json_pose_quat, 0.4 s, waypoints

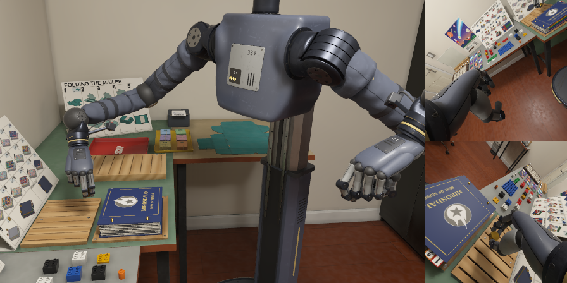R 472 -294 101, -3 -6 -100, 36 93 -7, 16, tips 16 33 123, 24 65 125, 5 64 125, -10 43 56, -22 42 51. L 230 434 303, 0 0 -100, -88 48 0, 22, tips 16 -21 107, 17 -73 108, 6 -44 74, -10 -40 66, -21 -39 60. Base. Camera 823 685 631, -61 -71 -35, -76 65 2
{"right": {"position": [0.472, -0.294, 0.101], "rotation": [0.007, -0.183, -0.983, 0.032], "gripper": 0.016, "thumb": [0.016, 0.033, 0.123], "index": [0.024, 0.065, 0.125], "middle": [0.005, 0.064, 0.125], "ring": [-0.010, 0.043, 0.056], "little": [-0.022, 0.042, 0.051]}, "left": {"position": [0.230, 0.434, 0.303], "rotation": [0.000, -0.512, 0.859, 0.000], "gripper": 0.022, "thumb": [0.016, -0.021, 0.107], "index": [0.017, -0.073, 0.108], "middle": [0.006, -0.044, 0.074], "ring": [-0.010, -0.040, 0.066], "little": [-0.021, -0.039, 0.060]}, "base": [0.000, 0.000, 0.000]}

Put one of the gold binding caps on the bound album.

{"right": {"position": [0.468, -0.243, 0.106], "rotation": [0.002, 0.101, -0.995, 0.025], "gripper": 0.001, "thumb": [0.017, 0.052, 0.116], "index": [0.022, 0.054, 0.122], "middle": [0.005, 0.053, 0.121], "ring": [-0.010, 0.042, 0.056]}, "left": {"position": [0.230, 0.435, 0.303], "ring": [-0.010, -0.040, 0.065]}}
